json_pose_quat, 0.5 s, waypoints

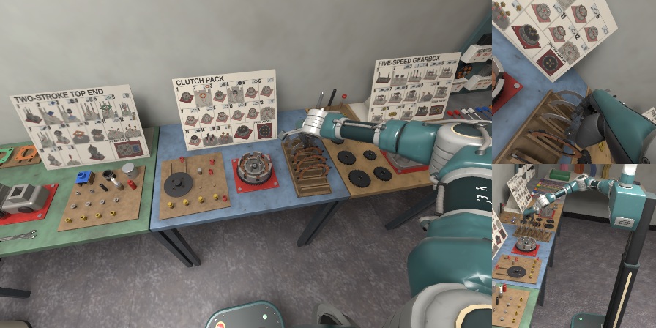R 636 -346 917, -1 -26 -97, 100 -6 1, 8, tips 15 30 124, 15 63 125, 6 44 75, -10 40 66, -21 39 60. Base. Head -11 53. Camera 127 -19 1523, 59 -11 -80, -19 -98 0
{"arm": {"position": [0.636, -0.346, 0.917], "rotation": [0.091, 0.720, 0.681, -0.092], "gripper": 0.008, "thumb": [0.015, 0.030, 0.124], "index": [0.015, 0.063, 0.125], "middle": [0.006, 0.044, 0.075], "ring": [-0.010, 0.040, 0.066], "little": [-0.021, 0.039, 0.060]}, "base": [0.000, 0.000, 0.000], "head": [-0.192, 0.924]}

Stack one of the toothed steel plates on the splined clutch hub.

{"arm": {"gripper": 0.000, "thumb": [0.015, 0.041, 0.124], "index": [0.016, 0.053, 0.125], "little": [-0.021, 0.040, 0.059]}}
